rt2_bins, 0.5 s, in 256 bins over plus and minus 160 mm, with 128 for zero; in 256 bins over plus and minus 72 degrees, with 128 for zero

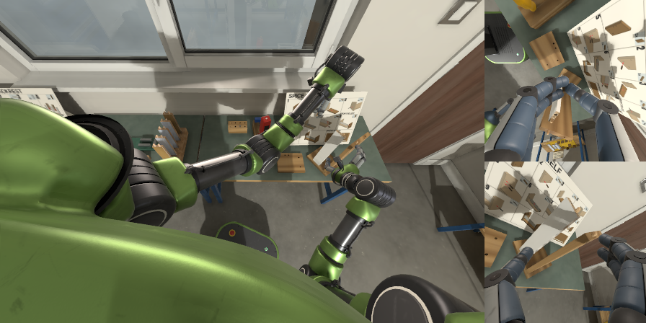R 567 -223 252, 95 1 -32, 26 -62 74, 100, tips 0 -59 146, 12 58 146, -12 57 146. L 689 -67 332, -2 -2 -100, 99 -10 -2, 0, tips 0 8 144, 12 -3 145, -12 -9 146. Base. Camera 93 24 831, 43 19 -88, 40 -92 0

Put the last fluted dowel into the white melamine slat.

0 128 128 128 128 128 128 53 128 128 128 128 128 128 128 128 128 114 68 133 127 133 125 255 128 128 128 128 128 128 128 130 127 128 128 128
